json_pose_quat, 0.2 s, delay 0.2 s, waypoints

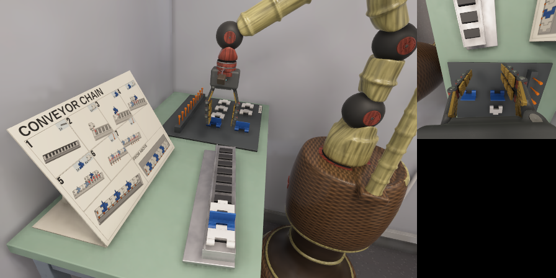R 497 144 108, 0 2 -100, 99 15 0, 76. Camera 310 915 485, 24 -83 -51, -95 -32 6
{"arm": {"position": [0.497, 0.144, 0.108], "rotation": [0.007, -0.653, -0.757, -0.006], "gripper": 0.076}}

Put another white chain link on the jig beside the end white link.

{"arm": {"position": [0.518, 0.080, 0.105], "rotation": [-0.001, -0.659, -0.752, 0.000]}}
